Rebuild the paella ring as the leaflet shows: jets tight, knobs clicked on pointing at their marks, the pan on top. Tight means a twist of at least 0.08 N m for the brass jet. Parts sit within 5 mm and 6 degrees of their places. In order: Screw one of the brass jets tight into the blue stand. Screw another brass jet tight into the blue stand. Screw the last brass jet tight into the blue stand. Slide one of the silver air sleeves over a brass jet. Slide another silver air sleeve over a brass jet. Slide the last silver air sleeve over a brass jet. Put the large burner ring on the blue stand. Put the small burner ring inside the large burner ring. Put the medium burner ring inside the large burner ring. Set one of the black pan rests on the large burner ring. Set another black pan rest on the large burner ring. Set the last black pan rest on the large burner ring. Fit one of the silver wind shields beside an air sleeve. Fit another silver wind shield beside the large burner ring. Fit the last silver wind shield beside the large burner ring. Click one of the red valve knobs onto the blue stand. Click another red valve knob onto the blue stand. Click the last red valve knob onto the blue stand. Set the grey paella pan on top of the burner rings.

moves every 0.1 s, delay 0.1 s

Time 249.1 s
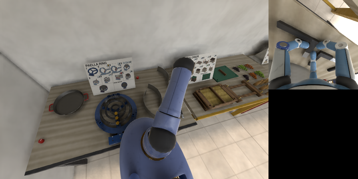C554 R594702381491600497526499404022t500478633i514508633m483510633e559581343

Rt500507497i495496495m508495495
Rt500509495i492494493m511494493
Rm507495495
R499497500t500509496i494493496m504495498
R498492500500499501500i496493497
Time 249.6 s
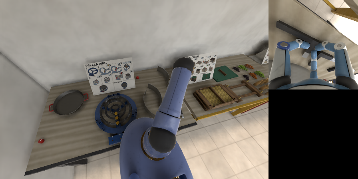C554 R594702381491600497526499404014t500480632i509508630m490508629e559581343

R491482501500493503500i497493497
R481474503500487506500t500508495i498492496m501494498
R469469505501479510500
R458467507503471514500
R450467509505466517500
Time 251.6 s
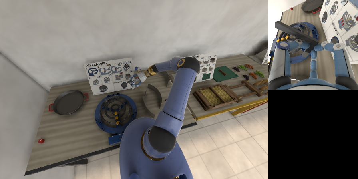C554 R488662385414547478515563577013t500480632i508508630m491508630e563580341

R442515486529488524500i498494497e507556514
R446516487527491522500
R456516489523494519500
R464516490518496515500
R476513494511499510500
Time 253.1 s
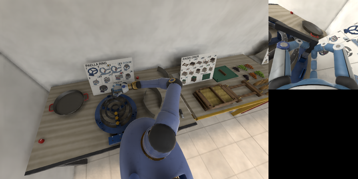C554 R450675375403509479479503598012t500480633i507508630m491508630e564623348

R500505499
R500506499
R500506500
R500505500
R500505500
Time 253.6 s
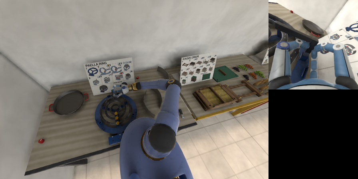C554 R450679375403509479479503598012t500480633i507508630m491508630e563625348

R500505500
R500505500
R500505500t500509495i500493498m501493497
R500506499
R500505499
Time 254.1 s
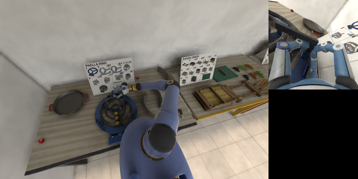C554 R450682375403508479479503598012t500480633i507508630m492508630e562628348

hold
R500500500
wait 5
R499500500t500506496i499496498m501497498
Rt500501499i500499500m500499500
R500499500t500499500i501500500m499500500
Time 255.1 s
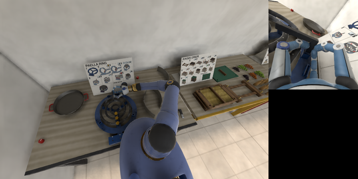C554 R450682375403509479479503598012t500480633i507508630m492508630e562628348

Rt500498500i502501500m498501500
Rt500498500i503501500m498501500
Rt500498500i503502500m497502500
Rt500496499i504502500m496502500
Rt500497499
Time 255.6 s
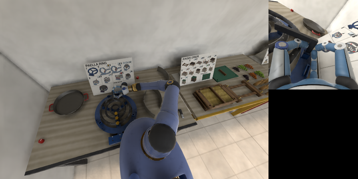C554 R450682375403509479479503598018t500477633i510509630m489510630e562628348

Rt500499500i505502501m496502501
Rt500503501i506501502m495501502
hold
Rm496500502
Rt500501500i502500501
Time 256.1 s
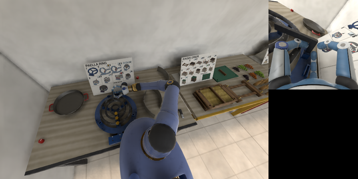C554 R450682375403509479479503598026t500477633i517511632m483511631e562628348

hold
hold
R504499501t500501499
R509497502
R515491503499500499500
R522486503498500497500
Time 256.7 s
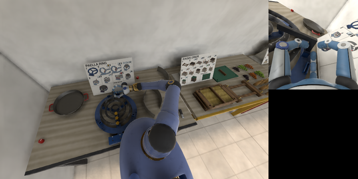C554 R453681375403509479479503598027t500478632i518511632m482511632e563627348

R531481501496500493500
R540479498492500489500t500497500i503502500m497501500
R550483497488501483500
R558488496486502479500
R561489495485503478500
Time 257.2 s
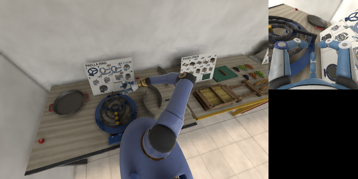C554 R475672375406527479485521596032t500476632i521512632m479512632e573605343

R562489495485505477500
R563491495486506476500
R564494495486507476500
R563497495487509476500
R562501496488510476500
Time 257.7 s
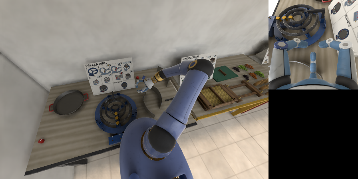C554 R510668373422559479512548587033t500475632i521513632m479512632e572575333

R561504497489511476500
R561507498490512476500
R560509497491514476500
R560512496492515475500
R559515497494515476500e492494499
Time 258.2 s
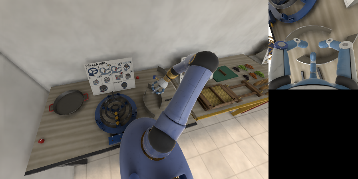C554 R547674371452586482558546567033t500475632i521513632m479512632e565562327

R559518498496516476500e495498502
R560519497497517476500
R560520496498517477500
R555521496500516478500
R548521496501514480500
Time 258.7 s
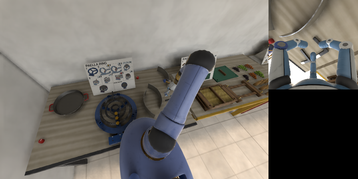C554 R580685369485598487589519541033t500475632i521513632m479512632e563563330

R539520497502512484500
R530520499502509488500
R519516500501505492500
R510511500501503495500
R504505500
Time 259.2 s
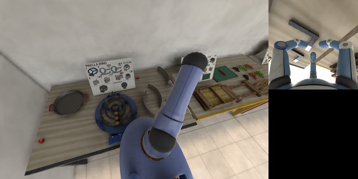C554 R595694369502599490596501527033t500475632i521513632m479512632e563568334

hold
hold
R500502500
R500505500
R500509501
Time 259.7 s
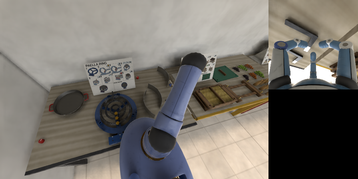C554 R595696369503599490596500526033t500475632i521513632m479512632e562569335

R499512501500499499500
R499513501
R499513500
R500510500
R500506500
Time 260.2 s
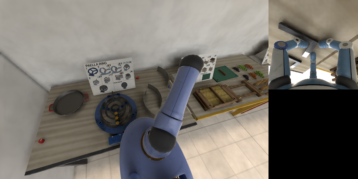C554 R595702369504599490596499527033t500475632i521513632m479512632e563574338

R500503500
hold
Ri502500502
hold
Rt500500501i502500503
R500500499
R499499500t500503500i500500502m502499500
Rt500505500i497498501m504498500
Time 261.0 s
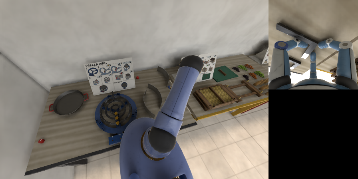C554 R595703369504600491596498527033t500475633i521512632m479512632e563574338

Rt500505500i496497501
Rt500504500i496497500m504498500
Rt500503500i496497500m504498500
Rt500499500i496497500m504497500
Ri496497500m499500500
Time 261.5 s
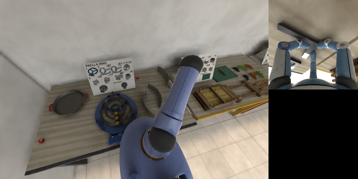C554 R595702369504599491596499527023t500480633i517510633m483510632e563574338

Ri496497500
Ri496497500
Ri496497500
Ri495497499
Ri495496499
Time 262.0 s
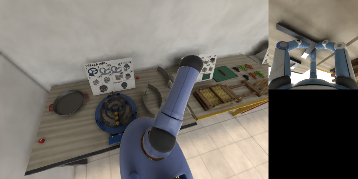C554 R595702369504599491596499527021t500478633i512508633m483510632e563574338

hold
Ri496496499
Ri496496499
Ri495495499
Rt500503499i499497499m501499500
Rt500506497i496496495m505497497
Rt500509495i493494492m508495495
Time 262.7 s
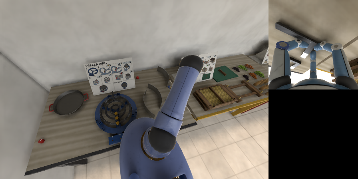C554 R595702369504599491596499527018t500478634i507506634m482510632e563574338

Rt500510495i491492491m509495494
R501499500
R500496499i494491494m504496498
R500492499
R497481498t500508496i496491496m501497500
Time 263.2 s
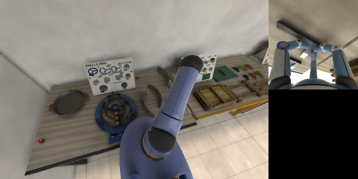C554 R595702369504599491596499527011t500480633i503507631m489507629e563574337

R493470496t500507496i498492497m500498500
R486462491t500508496i497491496m501498499
R480461487t500509495i496491495m502497498
R476465484499499501500t500510494i496490493m503496497
R475471483
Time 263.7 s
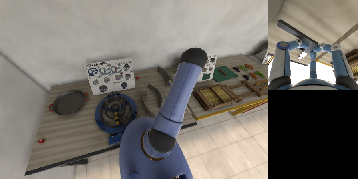C554 R588684364504600491596498527011t500479633i503507632m489507630e554556328

R480479486i496490494
R487488491
R494495496
hold
hold
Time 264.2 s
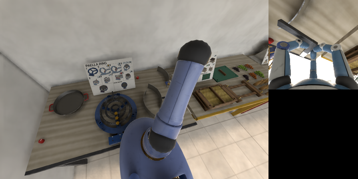C554 R580676359504599491596499528011t500479633i503507632m489507630e549550323

hold
Ri497489494m502496497 B500502500
B501507500
R499499499 B501514500
B502521500
B503527500
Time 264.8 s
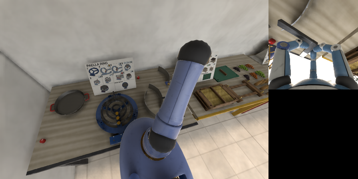C554 R580676359504599490596499528011t500479633i503507632m489507630e549550323

B503534500
B503540500
Ri498489495m502496498 B504545500
B505550500
B505554500
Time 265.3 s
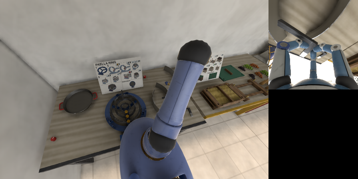C554 R580676359504599490596499528011t500479633i503507632m489507630e549550323

B505557500
B506558500
B506558500
B505559501
R500499500t500510493i499488495m501496498 B505558501
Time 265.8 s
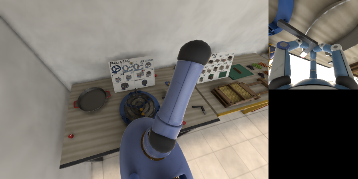C554 R580676359504599490596499528011t500479633i503507632m489507630e549550323

B505557500
B505554500
B505550500
B505546500
B504540500
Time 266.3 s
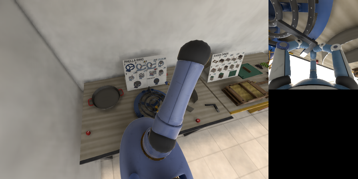C554 R580676359504599490596499528011t500479633i503507632m489507630e549550323

B503534500
B502528500
B502521500
B501514500
B501507500
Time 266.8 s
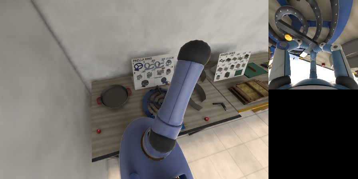C554 R580676359504599490596499528011t500479633i503507632m489507630e550550323

hold
hold
Rt500511493i499489496m500496499
hold
hold
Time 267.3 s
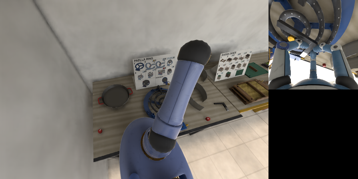C554 R580676359504599490596499528011t500479633i503507632m489507630e549550323

R497499498498493499500
R493497496495485498500
R488496494491476497500
R485496491488467497500
R483495489485463498500
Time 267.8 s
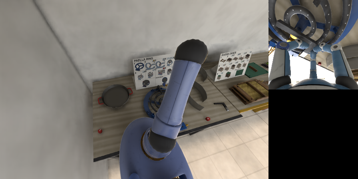C554 R577675357509598484587499548011t500479633i503507632m489507630e546550324

R482494489483463499500
R483494489482463501500
R484495489480464502500
R483495489479465503500
R482495489477466504500
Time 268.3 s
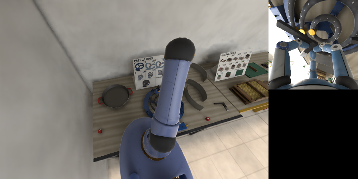C554 R569673349527590467535523591011t500479633i503507632m489507630e537550326

R483495489476468506500
R483495489475469507500
R483495489474470508500
R482495489472471509500
R483495490471473510500
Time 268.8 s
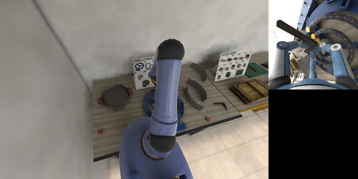C554 R560669342544575451474563573011t500479633i503507632m489507630e531553330

R483495489471474511500
R483496488470476512500
R483496488468478512500e498518515
R483496489467479513500
R484496488467481514500
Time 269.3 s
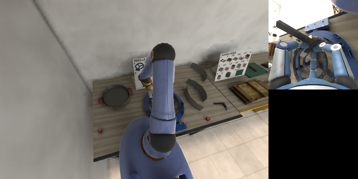C554 R551665336557554438436577508011t500479633i503507632m489507630e528561337

R483496488466484515500
R484497489466485515500
R484498489466487516500
R485500489468490515500
R488506490472492512500
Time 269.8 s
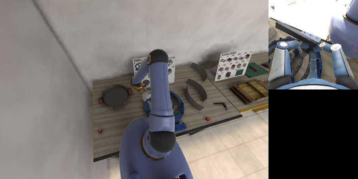C554 R542662330566529431426539445011t500479633i503507632m489507630e526573345

R491513492477495510500
R493518494484497507500
R495519496490498505500
R497515498
R500510500499500501500
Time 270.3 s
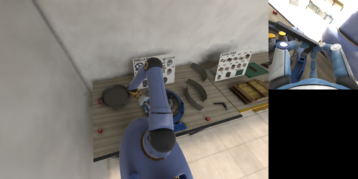C554 R538669326569514429429501430011t500479633i503507632m489507630e525588352

hold
hold
hold
R499501500501501501500
R499503499500502503500
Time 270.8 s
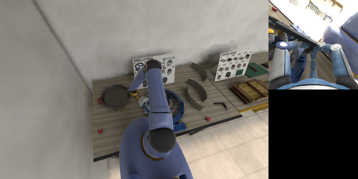C554 R538672326569514429428499430011t500479633i503507632m489507630e525591353

R500504499499502504500
R500505499
R501505500
R501505500
R501506499
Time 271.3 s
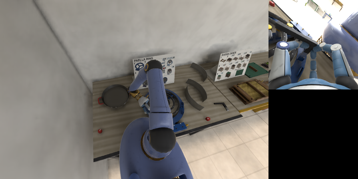C554 R538674326567516427427496432011t500479633i503507632m489507630e526592353

R501506500
R500505500
R500505500
R500505500
R500505500
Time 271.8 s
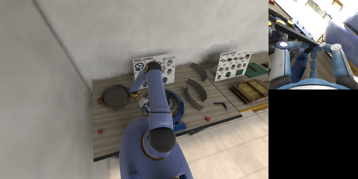C554 R538678326567516427427496432011t500479633i503507632m489507630e526595354

R501505500
R501505500
R500505500
R500504500
hold
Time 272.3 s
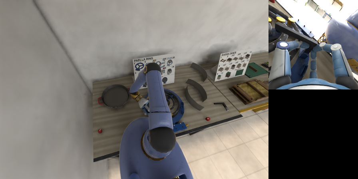C554 R538681326567516427427496432011t500479633i504507632m489507630e525597354

hold
R500500500
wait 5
Rt500506496i498495497m500497499
Rt500501500i500499500m500499500
R501499500t500499500i501500500m499500500
Rt500498500i502501500m498501500
Rt500498499i502501500m497501500
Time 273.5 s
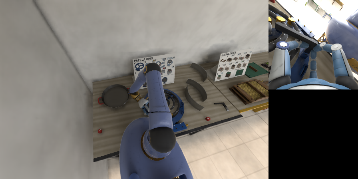C554 R538681326567516428427496432013t500478633i504507633m489507630e525597354

Rt500497499i503501500m497502500
Rt500495500i510503500m495503501
Ri513504500m496502502
Ri511503500m496502502
Ri506501500
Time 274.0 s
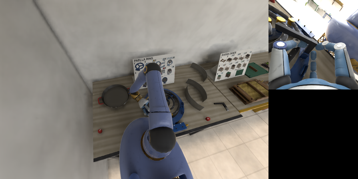C554 R538681326567516428427496432025t500474633i513510632m484510631e525597354

hold
Rt500501500
Rt500501500
hold
Rt500501500
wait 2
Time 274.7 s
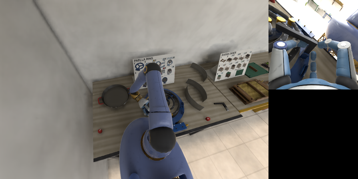C554 R538681326567516428427496432030t500474633i519511632m482511632e525597354

R496499503t500501500
R492496508
R491488512
R493477516t500501500
R503465520t500502500
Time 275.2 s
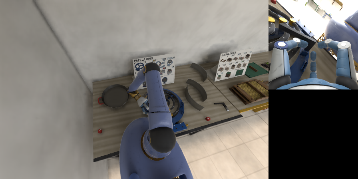C554 R535678329567516428427496432029t500475633i519511632m482511632e524596354

R513457522t500503500e499465489
R519457524e491464487
R520461524e490471488
R516472519e492481491
R510483512e495491495
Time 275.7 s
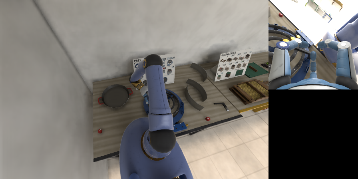C554 R542657341567517427427496432027t500478633i519511632m482511632e522579348

R504491506
hold
R501500500
hold
hold
